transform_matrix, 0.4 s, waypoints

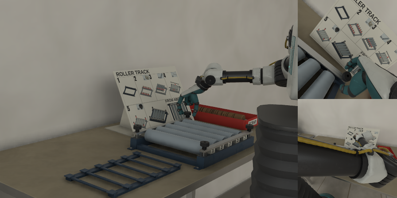R 425 -615 88, -1 0 -100, 93 -37 0, 48, tips 15 15 124, 24 78 125, 6 78 125, -10 41 66, -21 39 60. Base. Camera 219 1360 532, 19 -96 -19, -98 -20 5
matrix: 0.367 0.930 -0.006 0.425 0.930 -0.367 -0.001 -0.615 -0.003 -0.005 -1.000 0.088; gripper: 0.048; thumb: 0.015 0.015 0.124; index: 0.024 0.078 0.125; middle: 0.006 0.078 0.125; ring: -0.010 0.041 0.066; little: -0.021 0.039 0.060
base: 0.000 0.000 0.000

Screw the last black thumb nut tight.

matrix: -0.166 0.986 -0.005 0.426 0.986 0.166 -0.002 -0.619 -0.001 -0.005 -1.000 0.088; ring: -0.010 0.041 0.065; little: -0.021 0.039 0.059
